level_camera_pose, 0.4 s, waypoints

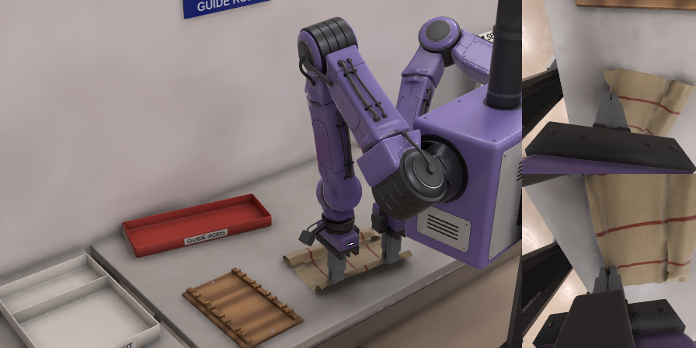R 273 980 1468, 0 100 -1, -47 0 88, 6. L 145 980 1396, 0 100 1, -47 -1 88, 2. Base. Camera 1815, -1 46 89, 100 2 0
R568745617500600499453500588006 L536745599500600501453499588002 B500500500

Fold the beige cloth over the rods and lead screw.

R568741618500600499453500589005 L536741600500600501453499588003
